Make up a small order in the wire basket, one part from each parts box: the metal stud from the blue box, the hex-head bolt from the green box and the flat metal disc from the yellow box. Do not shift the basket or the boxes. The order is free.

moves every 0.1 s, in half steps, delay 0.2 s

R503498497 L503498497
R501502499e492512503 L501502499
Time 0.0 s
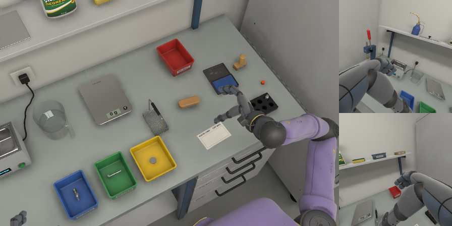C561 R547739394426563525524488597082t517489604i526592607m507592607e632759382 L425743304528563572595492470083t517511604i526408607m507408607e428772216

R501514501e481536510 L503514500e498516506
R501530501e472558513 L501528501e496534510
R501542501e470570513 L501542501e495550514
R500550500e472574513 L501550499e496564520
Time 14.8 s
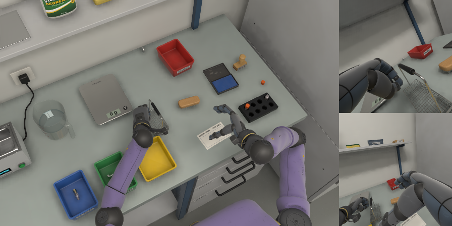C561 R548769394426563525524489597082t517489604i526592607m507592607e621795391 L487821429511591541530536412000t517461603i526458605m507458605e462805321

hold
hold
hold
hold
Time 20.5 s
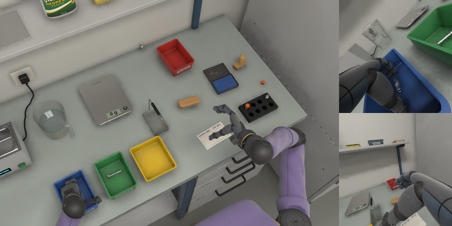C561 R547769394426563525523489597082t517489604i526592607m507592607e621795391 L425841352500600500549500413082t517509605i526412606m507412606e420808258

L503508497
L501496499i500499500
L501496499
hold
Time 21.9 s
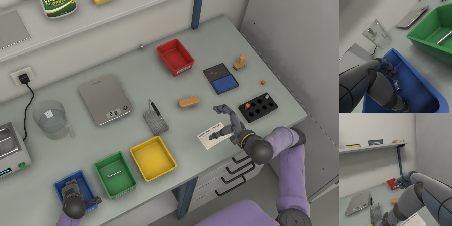C561 R547769394426563525524489597082t517489604i526592607m507592607e621795391 L425841352500600500549500413069t517501606i526416606m507416606e420808258

Li500505500m500505500
Lt500496500i500505500m500505500
Lt500496500i500505500m500505500
Lt500496500i500505500m500505500
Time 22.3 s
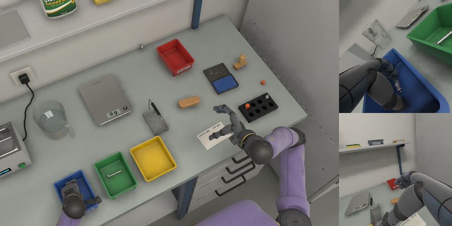C561 R547769394426563525523489597082t517489604i526592607m507592607e621795391 L425841352500600500549500413057t517495606i526423606m507423606e420808258

Lt500496500i500505500m500505500
Lt500496500i500505500m500505500
Lt500496500i500505500m500505500
Lt500496500i500505500m500505500
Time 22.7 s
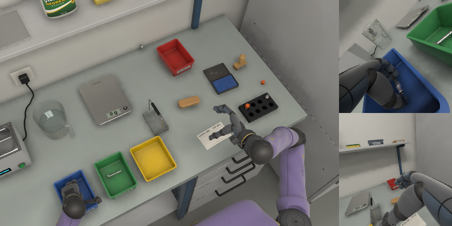C561 R547769394426563525523489597082t517489604i526592607m507592607e621795391 L425841352500600500549500413047t517491606i526428606m507428606e420808258

Lt500496500i500505500m500505500
Lt500501500i500502500m500499500
Lt500494499i500504499m500501499
Lt501487498i500508498m500504499
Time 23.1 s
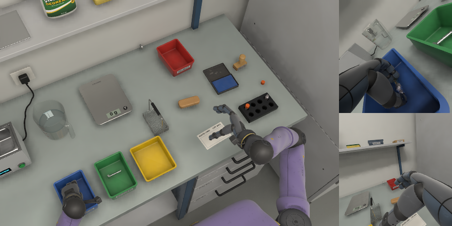C561 R547769394426563525523489597082t517489604i526592607m507592607e621795391 L425841352500600500549500413040t517489606i526433607m507433607e420808258

Lt501481497i500512497m500506499
L501494499t501483497
L501478499t501482497i500513497m500508499
L501458499
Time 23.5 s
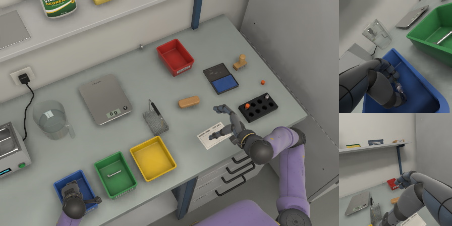C561 R547769394426563525524489597082t517489604i526592607m507592607e621795391 L425841352500600500549500413037t517486605i526434606m507434606e420808258

L503438500501500501500t500483497
L506428505504500501500
L527432529515498508500
L552440556528496514500
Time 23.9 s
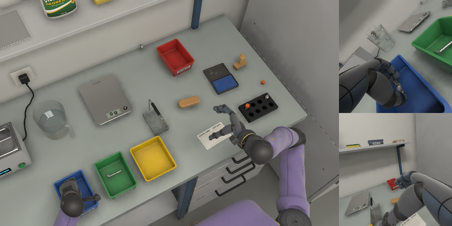C561 R547769394426563525524489597082t517489604i526592607m507592607e621795391 L425832352499600501549501413036t518487606i526435606m507435606e420806259

L568454574532496515500
L572466582533496514500e519510578
L575476585532496509500e526512582
L576480586529498507500t499482497e534514586
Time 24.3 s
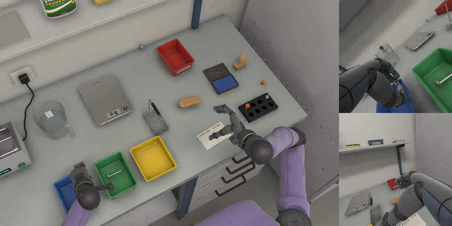C561 R547769394426563525524489597082t517489604i526592607m507592607e621795391 L436820365490598520550522417036t518487606i526435606m507435606e421805269

L575482585524498503500e541514587
L573486586518500497500e546512586
L572488588514502491500e553508585
L572490588508504485500e559502581
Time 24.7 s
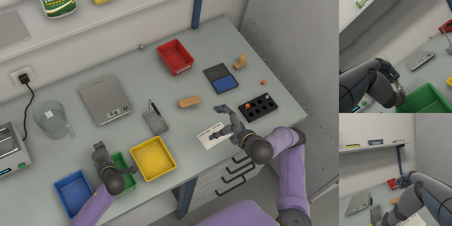C561 R547769394426563525524489597082t517489604i526592607m507592607e621795391 L452816385487591539551540424036t518487606i526435606m507435606e428807287

L573492586502506480500e564496578
L573494586497508476500e571490576
L572498588491508471500e578484575
L569502585487510470500t498482497
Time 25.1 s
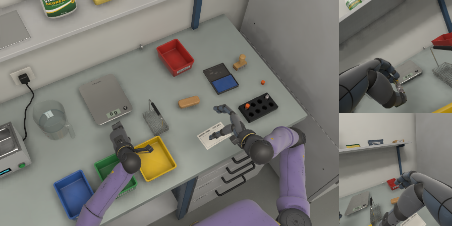C561 R548769394426563525524489597082t517489604i526592607m507592607e621795391 L469815406500591542553536423036t518487606i526435606m507435606e441808305

L561508576485510471500
L555512565488508474500
L542516546490508478500e567470536
L528518525492506485500e545470521
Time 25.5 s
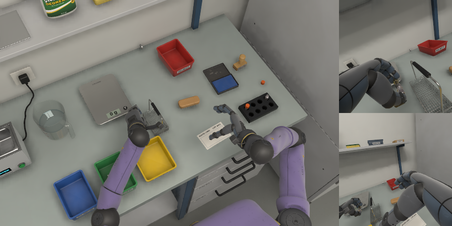C561 R548769394426563525524489597082t517489604i526592607m507592607e621795392 L484817424522592532554516417037t517487606i526435606m507435606e459803320

L512512511497502492500e525482511
L504504501e510490506
L499498499
hold
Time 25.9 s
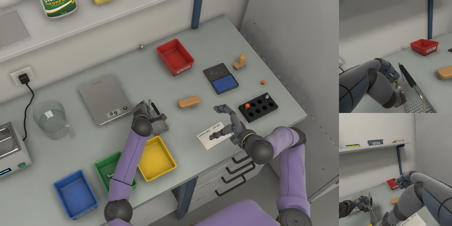C561 R548769394426563525524489597082t517489604i526592607m507592607e621795391 L490821430532591526552506415037t517487606i526435606m507435606e469798325

hold
hold
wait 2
L497498492
hold
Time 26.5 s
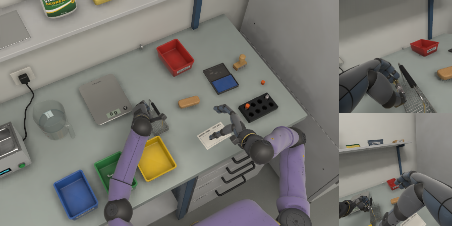C561 R548769394426563525524489597082t517489604i526592607m507592607e621795391 L490821430532591526552507415037t517487606i526435606m507435606e469798325

hold
hold
L504514496e503502503
L508530497e501504501
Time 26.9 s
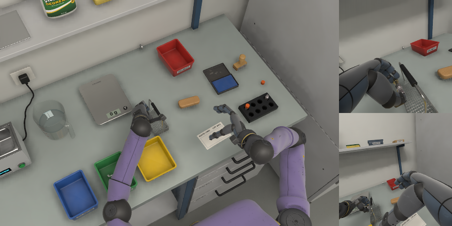C561 R548769394426563525524489597082t517489604i526592607m507592607e621795391 L489821429532591526552506415037t517487606i526435606m507435606e469798325

L510538498501498499500e503506503
L511538499e507506501
L514538499e513506503
L516536500e516506506
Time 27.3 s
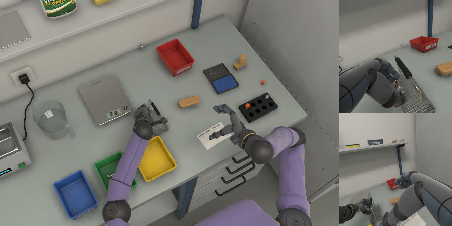C561 R548769394426563525524489597082t517489604i526592607m507592607e621795391 L491828430532591527553507415037t517487606i526435606m507435606e468799325

L514530502e517508505
L511524499
L508518497
L507512498t499486498i500509498m500505499
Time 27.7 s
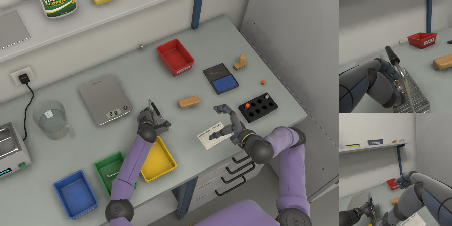C561 R548769394426563525524489597082t517489604i526592607m507592607e621795391 L494836431532591527553506415037t517487606i526435606m507435606e470800326

Lt500495500i500503500m500502500
L501500496t500501500i500499500m500499500
Lt500503500i500497500m500497500
Lt500504500i500495500m500495500
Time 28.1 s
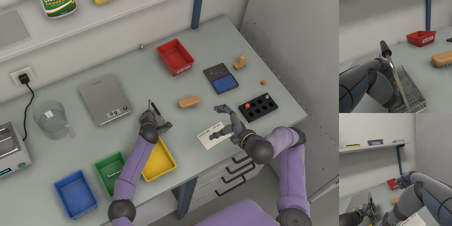C561 R548769394426563525524489597082t517489604i526592607m507592607e621795391 L496839431532591527553507415038t517488606i526434607m507434607e472802326

hold
hold
Lt500500499
Lt500499500
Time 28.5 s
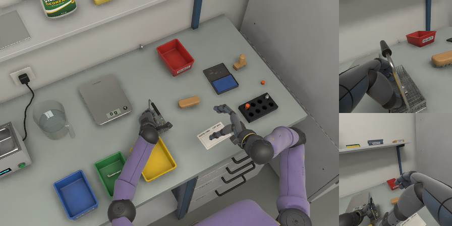C561 R548769394426563525524489597082t517489604i526592607m507592607e621795391 L496839431532591527553507415046t517491606i526430607m507430607e472802326

hold
hold
hold
hold
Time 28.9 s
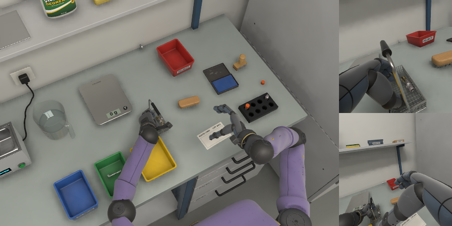C561 R548769394426563525524489597082t517489604i526592607m507592607e621795391 L496839431532591527553506415046t517491606i526429607m507429607e472802326

L494484495
L488468492
L482458490
L479452487501500501500t500506500i500494500m500494500
L475446480505498507500
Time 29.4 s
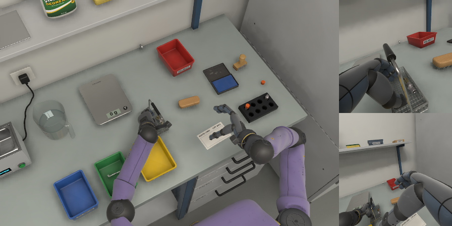C561 R548769394426563525524489597082t517489604i526592607m507592607e621795391 L494836431532591527553506415046t517491606i526429607m507429607e471800326

L470444468509496514500
L464452450513494522500e434474466
L462466434514494526500e426478456
L460474422515494529500e428484452
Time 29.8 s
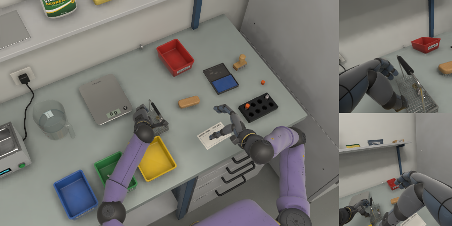C561 R548769394426563525523489597082t517489604i526592607m507592607e621795391 L489825427527591531553513416056t517496606i526424607m507424607e462796322

L455480409510494531500e429486445
L453484399503496530500e433484440
L451490395493500523500e438480437
L450496397483504517500e445480435
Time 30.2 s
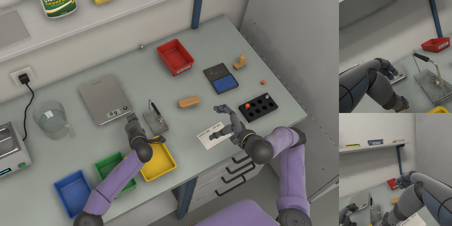C561 R548769394426563525523489597082t517489604i526592607m507592607e621795391 L479819411505591541553533421058t517496606i526423607m507423607e446791311

L448502398471506509500e450480432
L450510400462506501500e456480432
L453522405456508493500
L460538422457508491500
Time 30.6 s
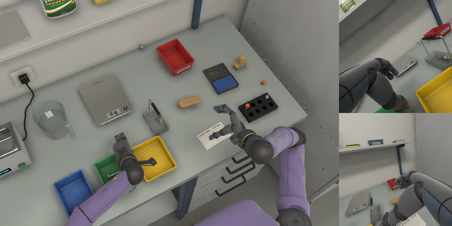C561 R548769394426563525523489597082t517489604i526592607m507592607e621795391 L468819388494595531547530417058t517496606i526423607m507423607e433787296

L476552452470506492500
L490558478483504495500
L498548493491502498500
L500530497
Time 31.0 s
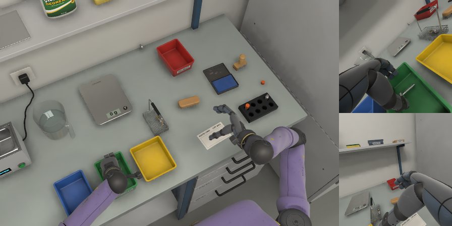C561 R547769394426563525523489597082t517489604i526592607m507592607e621795391 L460827372499600504543504410058t517496606i526423607m507423607e427787286

L501516499
hold
hold
hold
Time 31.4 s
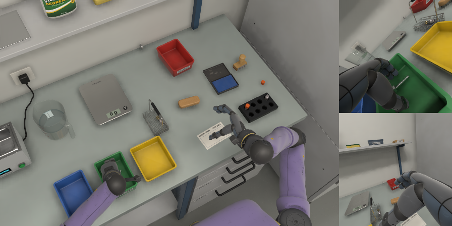C561 R547769394426563525524489597082t517489604i526592607m507592607e621795391 L459835371500600500542500409058t517496606i526423607m507423607e426791286

hold
hold
L503498500
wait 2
L501496499
hold
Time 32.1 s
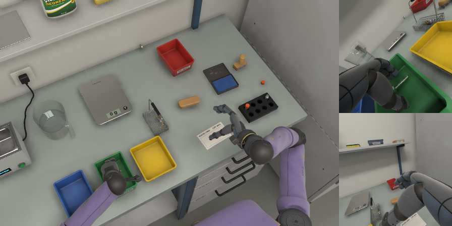C561 R548769394426563525524489597082t517489604i526592607m507592607e621795391 L459835371500600500542500409058t517496606i526423607m507423607e426791286

hold
L501500499
L501504499500498500500
L501506499500496500500
L500506500500496500500
L499504499500496500500
L500504497500496500500
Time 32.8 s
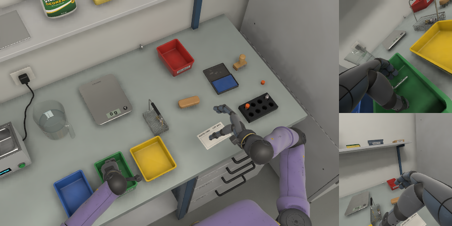C561 R548769394426563525524489597082t517489604i526592607m507592607e621795391 L460836371500600500544500410058t517496606i526423607m507423607e427791287

L501506499
L501506499e503498505
L501506499
L501506499
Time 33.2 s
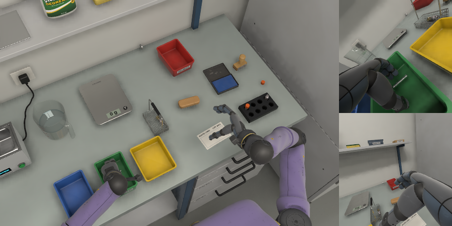C561 R548769394426563525524489597082t517489604i526592607m507592607e621795391 L459838372500600500546500411058t517496606i526423607m507423607e427792287

L500508497
L500508497
L501506499
L501506499
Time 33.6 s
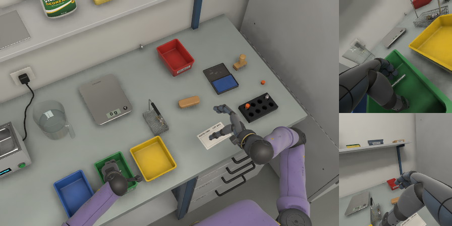C561 R548769394426563525523489597082t517489604i526592607m507592607e621795391 L459840372500600500546500411058t517496606i526423607m507423607e427792287

L501508499
L500508497
L500496497
Li500499500m500499500
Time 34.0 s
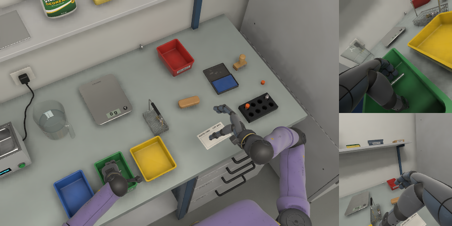C561 R548769394426563525524489597082t517489604i526592607m507592607e621795391 L459842372500600500546500411057t517496606i526424607m507424607e427793287

L501498499
hold
hold
hold
Lt500496500i500505500m500505500
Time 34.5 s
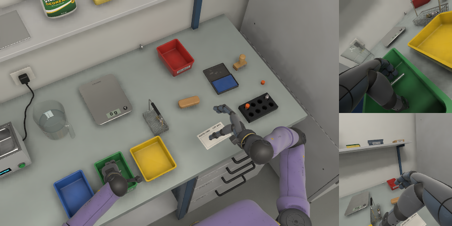C561 R548769394426563525524489597082t517489604i526592607m507592607e621795391 L459842372500600500546500411058t517497606i526423607m507423607e427793287

hold
Li500505500m500505500
Lt500497500i500505500m500505500
Lt500497500i500505500m500505500
Lt500497500i500505500m500505500
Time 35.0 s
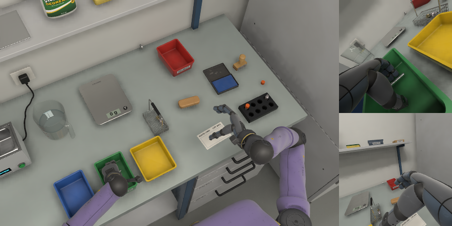C561 R548769394426563525524489597082t517489604i526592607m507592607e621795391 L459842372500600500546500411050t517493606i526427607m507427607e427793287

Lt500496500i500505500m500505500
Li500505500m500505500
Lt500496500i500505500m500505500
Lt500496500i500505500m500505500
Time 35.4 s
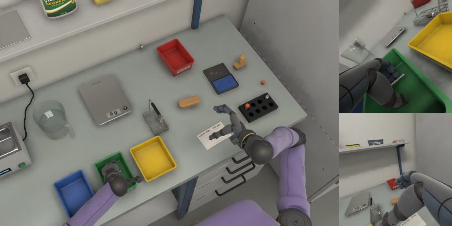C561 R548769394426563525524489597082t517489604i526592607m507592607e621795391 L459842372500600500546500411041t517490606i526433607m507433607e427793287

Lt500496500i500505500m500505500
Lt500495500i500505500m500505500
Lt500495500i500505500m500505500
Lt500495500i500505500m500505500
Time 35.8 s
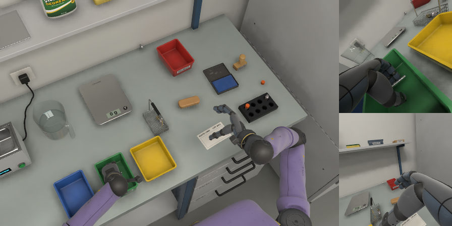C561 R548769394426563525524489597082t517489604i526592607m507592607e621795391 L459842372500600500546500411031t517485606i526438607m507438607e427793287

Lt500495500i500505500m500505500
L500498497t500494500i500505500m500505500
Lt500494500i500505500m500505500
Lt500494500i500505500m500505500
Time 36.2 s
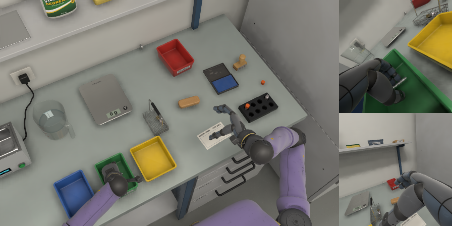C561 R548769394426563525524489597082t517489604i526592607m507592607e621795391 L459842372500600500546500411021t517480606i526444607m507444607e427793287

L501498499t500494500i500505500m500505500
Lt500493500i500505500m500505500
Lt500493500i500505500m500505500
Lt500497499m500502500
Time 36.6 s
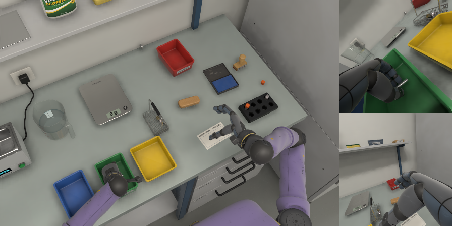C561 R548769394426563525524489597082t517489604i526592607m507592607e621795391 L459842371501600500546500411009t517474606i526450607m507450607e427793287

Lt500493498i500503498m500502499
Lt501488496i500506497m500503498
Lt501485494i500508495m500504497
Lt501486495
